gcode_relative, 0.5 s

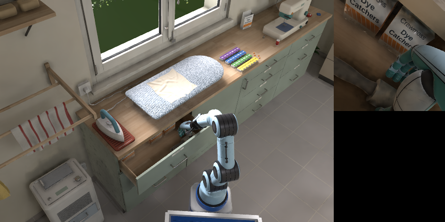R 633 173 52, -7 -8 -99, 70 70 -10, 65, tips 17 14 148, 25 97 149, 4 97 149, -15 98 145, -33 112 128. Camera -707 245 1715, 69 3 -72, 6 -100 1

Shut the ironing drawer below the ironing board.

G91 G1 X-4.8 Y-11.8 Z111.2 A0.8 B-0.4 C-0.2 S65.0
M100 (little) 0.0 -3.6 0.8
